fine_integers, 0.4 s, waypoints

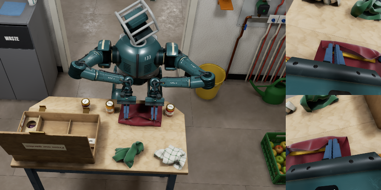R 429 -55 46, 70 0 -71, 0 -100 0, 2. L 432 110 45, 70 0 -71, 0 -100 0, 7. Base. Camera 1601 23 1586, -66 1 -75, -2 100 3
42906,-5455,4585,-29041,14,-11930,163,43194,11042,4544,29069,-4,11862,750,0,0,0

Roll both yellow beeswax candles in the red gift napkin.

42614,-5579,4492,-29006,28,-11940,0,42931,11186,4431,29067,-35,11961,633,-20,3,1
